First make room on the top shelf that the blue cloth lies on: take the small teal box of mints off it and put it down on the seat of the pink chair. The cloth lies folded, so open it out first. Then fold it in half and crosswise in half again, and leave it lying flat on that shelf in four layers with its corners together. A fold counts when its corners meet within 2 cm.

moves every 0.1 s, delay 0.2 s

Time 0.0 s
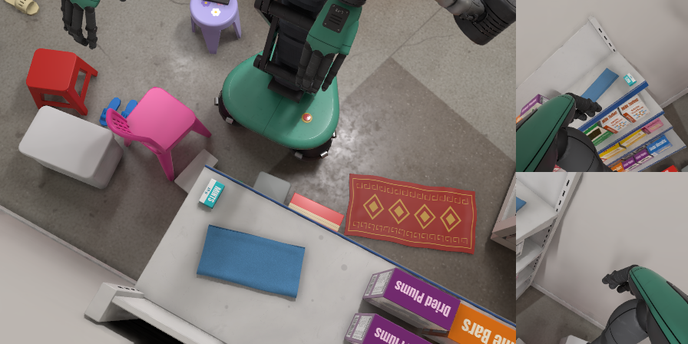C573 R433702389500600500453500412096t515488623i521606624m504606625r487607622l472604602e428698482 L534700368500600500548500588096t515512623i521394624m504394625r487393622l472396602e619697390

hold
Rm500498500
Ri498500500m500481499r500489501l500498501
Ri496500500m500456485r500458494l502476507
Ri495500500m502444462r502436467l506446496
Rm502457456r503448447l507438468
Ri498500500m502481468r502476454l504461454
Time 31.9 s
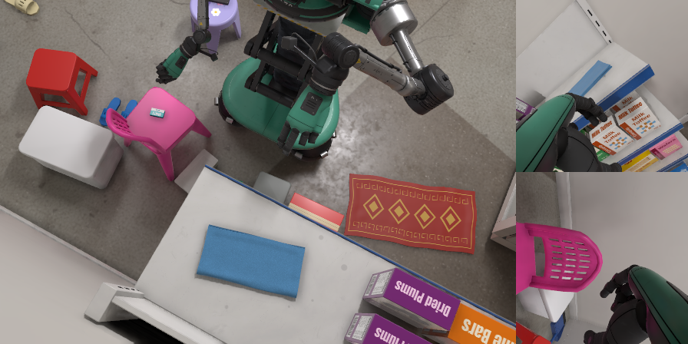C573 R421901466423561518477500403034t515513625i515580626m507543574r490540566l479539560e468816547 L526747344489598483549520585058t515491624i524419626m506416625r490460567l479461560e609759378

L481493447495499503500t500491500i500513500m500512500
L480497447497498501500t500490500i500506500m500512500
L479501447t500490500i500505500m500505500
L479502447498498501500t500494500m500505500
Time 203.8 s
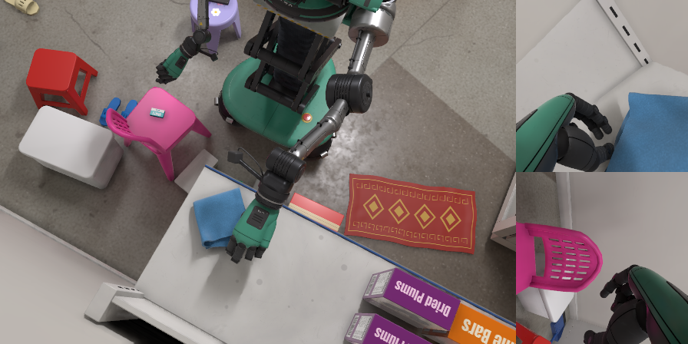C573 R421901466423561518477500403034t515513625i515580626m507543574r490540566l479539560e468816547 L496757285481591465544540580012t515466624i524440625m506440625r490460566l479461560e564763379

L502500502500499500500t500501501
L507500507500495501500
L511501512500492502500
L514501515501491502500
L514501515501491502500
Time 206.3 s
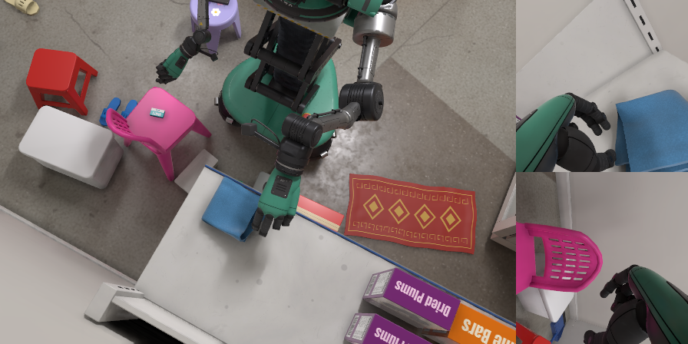C573 R421901466423561518477500403034t515513625i515580626m507543574r490540566l479539560e468816547 L509751299485595472537532587026t515474624i524433626m506433625r490460566l479461560e573770376

L498497499506516495500
L497497499505515496500
L498498499504513497500
L499498499503510498500
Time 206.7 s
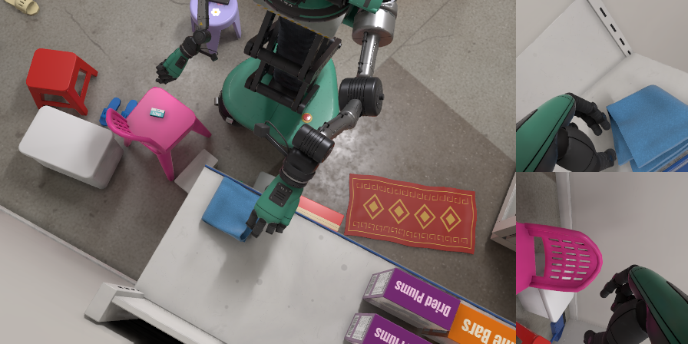C573 R421901466423561518477500403034t515513625i515580626m507543574r490540566l479539560e468816547 L508751299487598482557522579026t515474624i524433626m506433625r490460566l479461560e571764377

L499498500502507498500
L499499500
hold
hold
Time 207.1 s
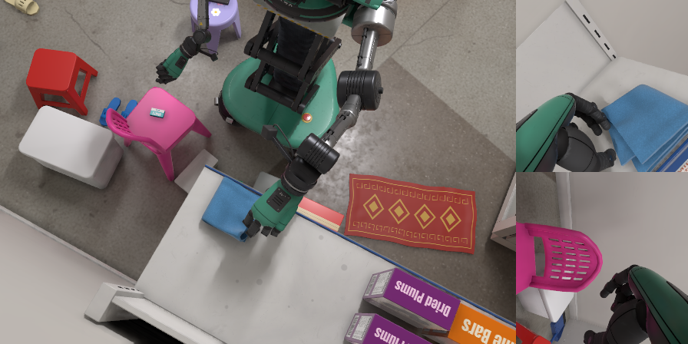C573 R421901466423561518477500403034t515513625i515580626m507543574r490540566l479539560e468816547 L507750300488599488568517572026t515474624i524433626m506433625r490460566l479461560e568757378

hold
L501502500500498500500
L500504500500496500500
L500505500500496500500
L500505500501496499500
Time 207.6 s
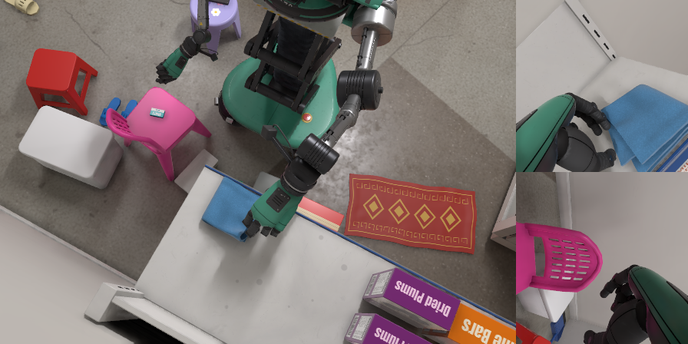C573 R421901466423561518477500403034t515513625i515580626m507543574r490540566l479539560e468816547 L507751299489599488567517572026t515474624i524433626m506433625r490460566l479461560e568757378

L500505500501495499500
L499505500501495499500
L500505499501495499500
L500505500501496500500
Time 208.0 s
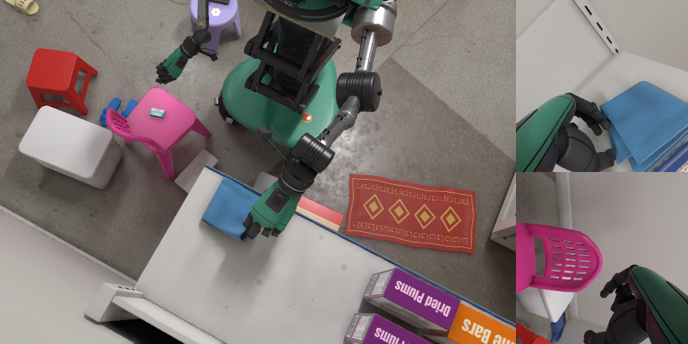C573 R421901466423561518477500403034t515513625i515580626m507543574r490540566l479539560e468816547 L507753299490599488562516577026t515474624i524433626m506433625r490460566l479461560e568759377

L500506500500497500500
L500506500
L500505500500499500500
L500505500
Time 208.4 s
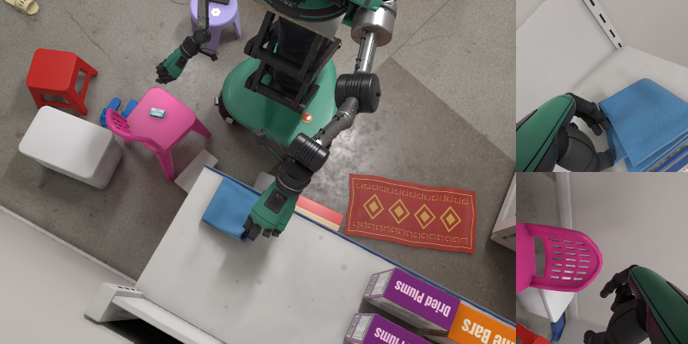C573 R421901466423561518477500403034t515513625i515580626m507543574r490540566l479539560e468816547 L507755299491599488558515580026t515474624i524433626m506433625r490460566l479461560e568761377

L500505500
L500506500
L500500500
hold
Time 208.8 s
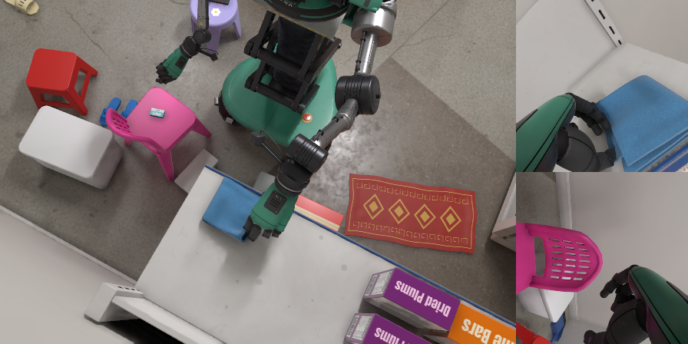C573 R421901466423561518477500403034t515513625i515580626m507543574r490540566l479539560e468816547 L507757299491599488557515581026t515474624i524433625m506433625r490460566l479461560e569763377

hold
hold
hold
hold
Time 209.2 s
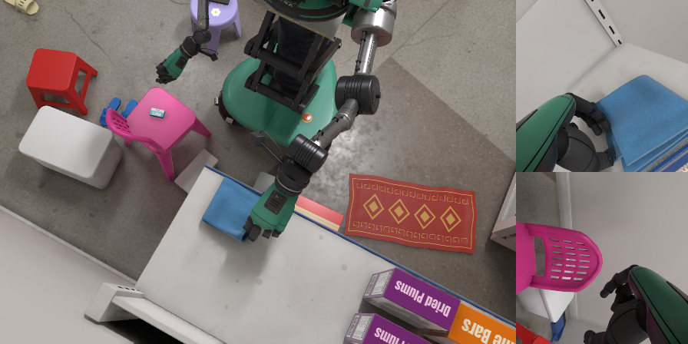C573 R421901466423561518477500403034t515513625i515580626m507543574r490540566l479539560e468816547 L507757299491599488557515581026t515473624i524433625m506433625r490460566l479461560e569763377

Li500501500m500501500
Lt500496500i500505500m500505500
hold
Lt500495500i500506500m500505500
Lt500496500i500506500m500505500
L500501500t500496500i500506500m500505500
Lt500496500i500507499m500505500
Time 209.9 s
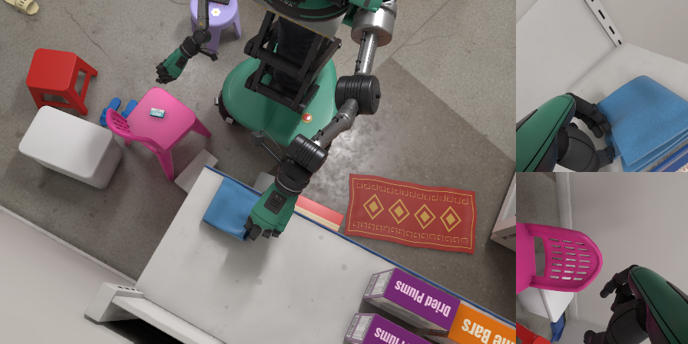C573 R421901466423561518477500403034t515513625i515580626m507543574r490540566l479539560e468816547 L507757299491599488557515581018t515470624i524437626m506437625r490460566l479461560e569763377

Lt500495500i500507499m500505500
Lt500495500i500507499m500505500
Lt500495500i499506500m500505500
Lt500494500i499506500m500505500
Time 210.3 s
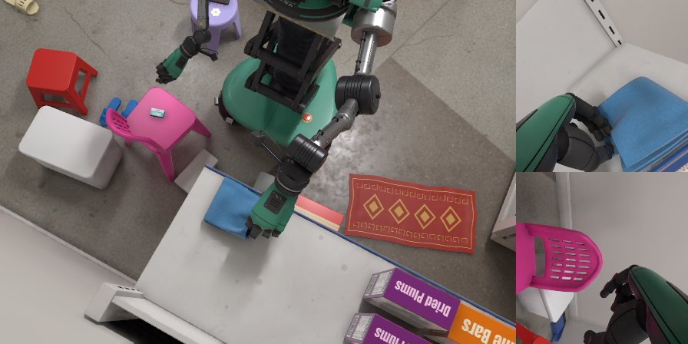C573 R421901466423561518477500403034t515513625i515580626m507543574r490540566l479539560e468816547 L507757299491599488557515581006t515465625i524444626m506444625r490460566l479461560e569763377

Lt500493500i499507499m500505500
Lt500491499i499508498m500506499
Lt500492497i499506498m500503498
Lt502477491i496512495m499510494r500500498l500500498
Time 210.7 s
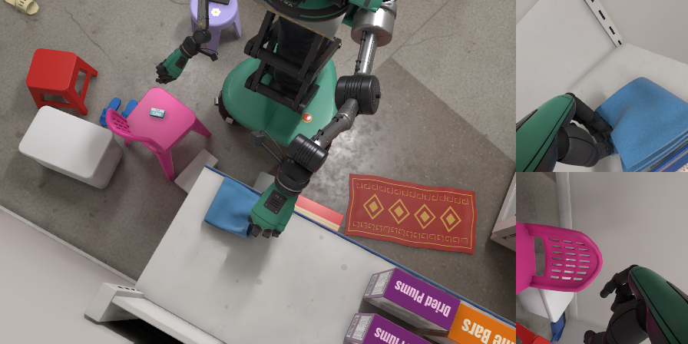C573 R421901466423561518477500403034t515513625i515580626m507543574r490540566l479539560e468816547 L507757299491599488557515581002t515464626i524447627m506447626r490460566l479461560e569763377

Lt504465484i494518492m498516490r500500497l501500497
Lt505459480i493521491m498519489
Lr500500497l501499497
Lr500500497
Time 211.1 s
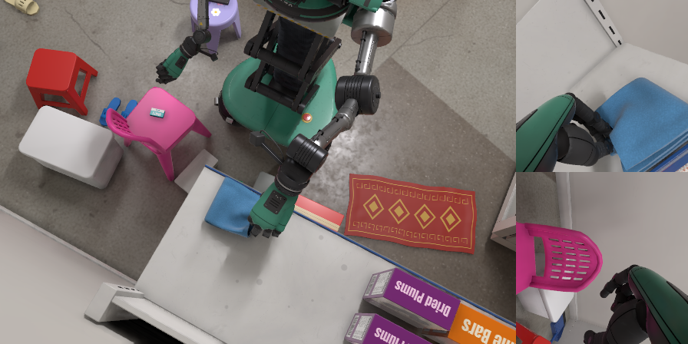C573 R421901466423561518477500403034t515513625i515580626m507543574r490540566l479539560e468816547 L507757299491599488557515581000t514462625i524448626m506448626r490460564l479461558e569763377

Ll501500498
Lt507461480r500500497l500500498
L500500500l500500498
L501496501r500499497l500500498
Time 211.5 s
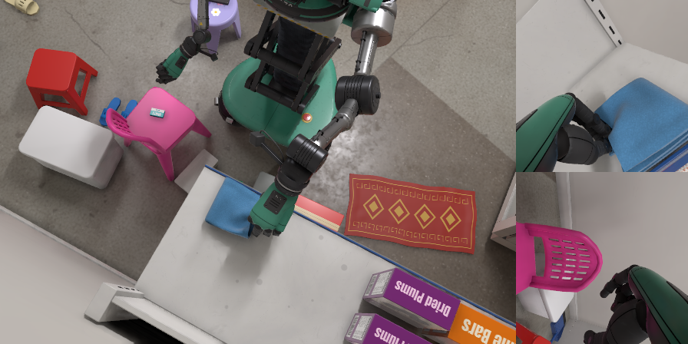C573 R421901466423561518477500403034t515513625i515580626m507543574r490540566l479539560e468816547 L507757299491599488557515581000t513462625i524450626m506449626r490460561l479460555e569763377

L502491503500500499500r500499497l500499498
L502488504500501499500
L502487504r500499498
L502490503l500499499
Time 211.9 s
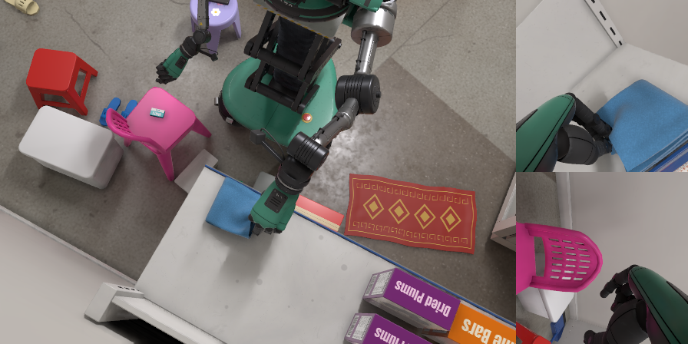C573 R421901466423561518477500403034t515513625i515580626m507543574r490540566l479539560e468816547 L508755300492599488557514581000t513462625i524450626m506449626r490459558l479460552e568761377

L501495502r499499499
Lr499499499l500499499
Lr499498499
hold
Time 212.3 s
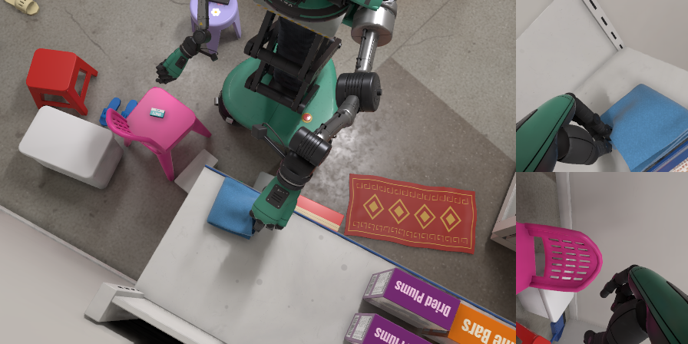C573 R421901466423561518477500403034t515513625i515580626m507543574r490540566l479539560e468816547 L508752301492599488558514581000t513462625i524450626m506449626r490458556l478459551e568759377

hold
L497500504
L494500509
L492500511
L493499510
L495500507501500500500
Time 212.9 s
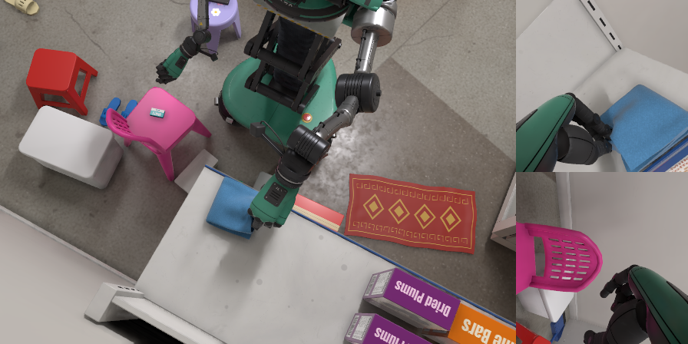C573 R421901466423561518477500403034t515513625i515580626m507543574r490540566l479539560e468816547 L507752303492599488557514581000t513462625i524450626m506449626r490457556l478458551e568760377

hold
hold
hold
L503500497
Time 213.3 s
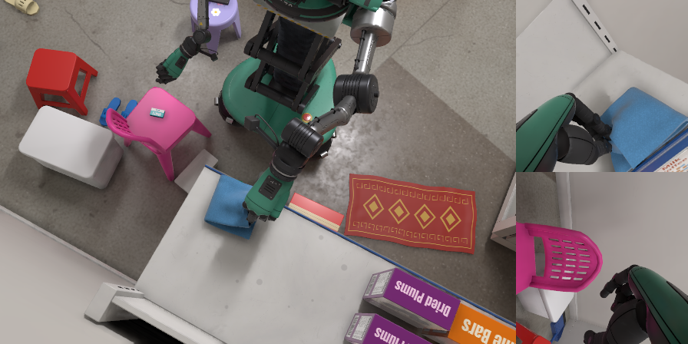C573 R421901466423561518477500403034t515513625i515580626m507543574r490540566l479539560e468816547 L505752305492599489557514581000t513462625i524450626m506449626r490457556l478458551e567761377

L505502494
L506505494
L504508497
L502506499
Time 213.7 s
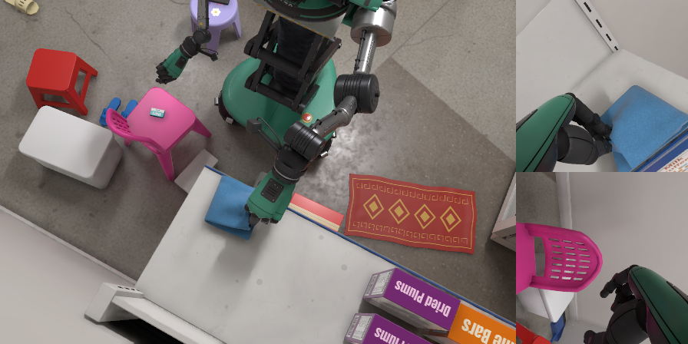C573 R421901466423561518477500403034t515513625i515580626m507543574r490540566l479539560e468816547 L506753304492599489557514581000t513462625i524450626m506449626r490457556l478458551e568761377

hold
hold
L499501498
L497502495
L497503494
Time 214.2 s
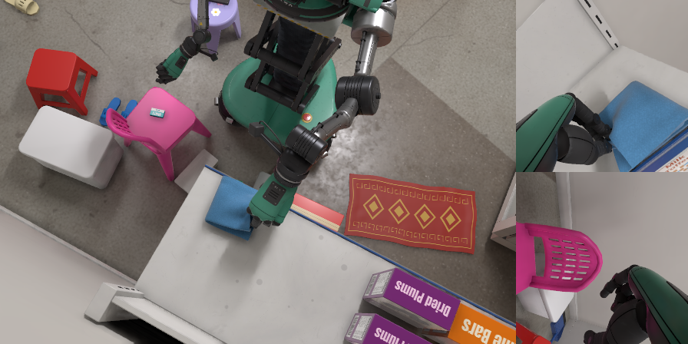C573 R421901466423561518477500403034t515513625i515580626m507543574r490540566l479539560e468816547 L507755303492599489557514581000t513462625i524450626m506449626r490457556l478458551e569763377

L497503495
L496503494
L496502493
L497501495
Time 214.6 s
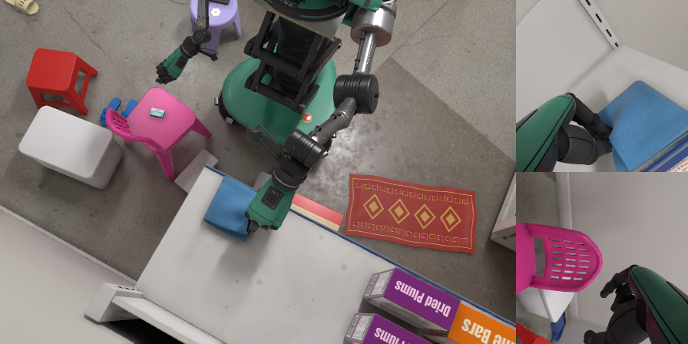C573 R421901466423561518477500403034t515513625i515580626m507543574r490540566l479539560e468816547 L506756301492599489557513581000t513462625i524451625m506449626r490457556l478458551e567762377

hold
hold
hold
hold
